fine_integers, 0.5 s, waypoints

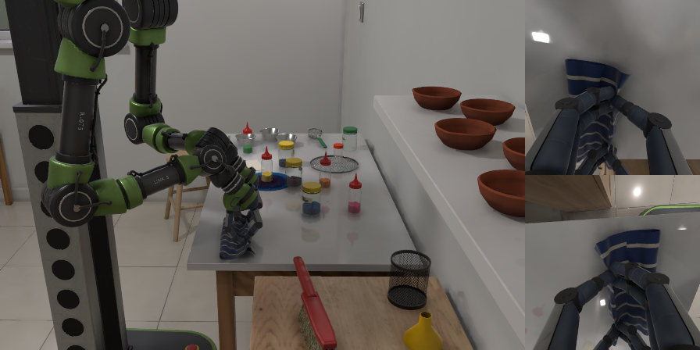R 362 -65 34, 7 1 -100, -99 -8 -7, 0, tips 0 -5 143, 12 6 145, -12 7 144. L 352 53 35, 7 0 -100, 99 8 7, 0, tips 0 6 143, 12 -6 144, -12 -6 144. Base. Camera 507 -1347 728, -7 93 -37, 100 7 -1
36186,-6519,3443,-22705,20903,-783,0,0,-548,14282,1151,645,14480,-1151,670,14428,35239,5345,3480,20968,22732,729,0,0,608,14267,1152,-639,14444,-1152,-610,14430,0,0,0

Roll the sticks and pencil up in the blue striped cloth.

34182,-6637,4959,-22174,20432,-1703,30,0,143,13970,1151,69,14255,-1151,168,14218,33250,5232,5034,20533,22240,1810,0,0,-83,13959,1152,-174,14317,-1152,-114,14220,3,-13,1
